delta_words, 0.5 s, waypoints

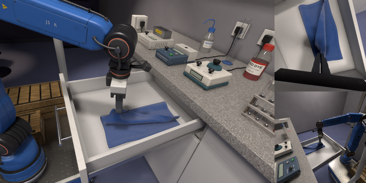R -26 412 454, 1 100 10, 0 10 -100, 4. Camera 1253, 6 58 81, 99 -11 0

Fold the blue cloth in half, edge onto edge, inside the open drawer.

R left 1 down 36 near 63 tipaway 4 cw 17 close 4
